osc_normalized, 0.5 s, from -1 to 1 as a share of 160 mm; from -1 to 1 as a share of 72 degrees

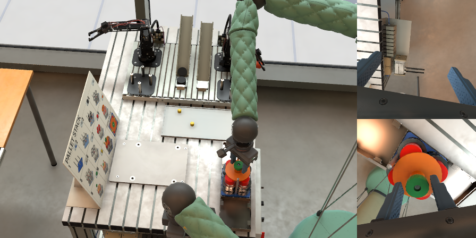R 560 94 113, 0 0 -100, 81 -59 0, 45. L 697 482 276, 0 0 -100, 0 100 0, 110. Base. Camera 566 1105 1601, 13 -61 -78, -98 -20 0

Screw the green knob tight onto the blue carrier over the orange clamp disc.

[0.004, 0.001, 0.001, -0.001, 0.001, 0.164, 0.19, 0.000, 0.000, 0.000, 0.000, 0.000, 0.000, -1.00, 0.000, 0.000, 0.000]
